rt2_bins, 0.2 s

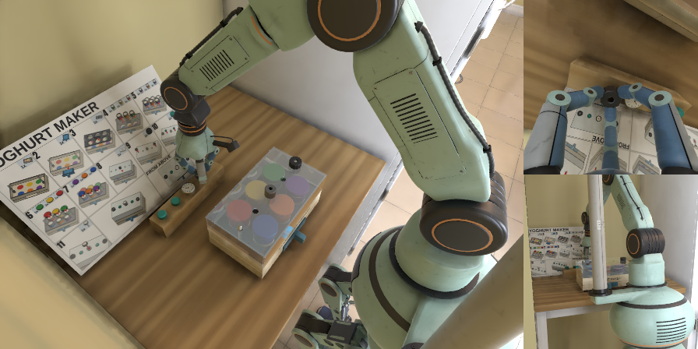R 488 102 906, 0 0 -100, 12 99 0, 23, tips 0 -19 145, 17 10 144, -17 10 145. Base. Camera 85 437 1527, 34 -53 -78, -81 -59 4

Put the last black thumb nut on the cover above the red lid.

0 118 133 154 127 128 173 240 128 128 128 128 128 128 128 128 128 128 128 128
